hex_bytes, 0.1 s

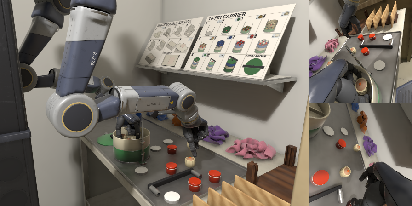R 143 339 733, 24 97 -7, 28 0 96, 29, tips 15 16 124, 15 77 125, 7 44 74, -10 40 66, -21 39 60. L -101 353 835, -4 98 -17, -98 0 19, 29, tips 15 -17 124, 15 -77 125, 6 -44 74, -10 -40 66, -22 -40 58. Base. Camera 1240, 0 23 97, 100 0 0

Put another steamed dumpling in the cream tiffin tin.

800800800800800800B1D80080080080080080080080080080080080080080080080D8007B4800800800B19800800800800800800800800800800800800800800800800800800
